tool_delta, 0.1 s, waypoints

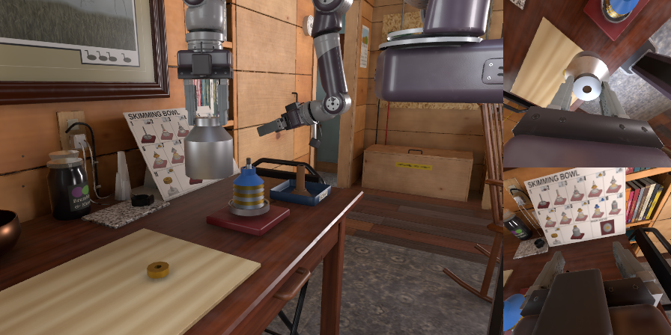R 57 131 1063, -79 37 48, 52 0 85, 94. L -84 60 657, 0 100 0, 100 0 -6, 48. Base. Camera 1103, 0 23 97, 100 1 0

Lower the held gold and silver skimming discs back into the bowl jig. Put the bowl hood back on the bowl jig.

R500500500500500499500 L572525482500501499489 B501499499
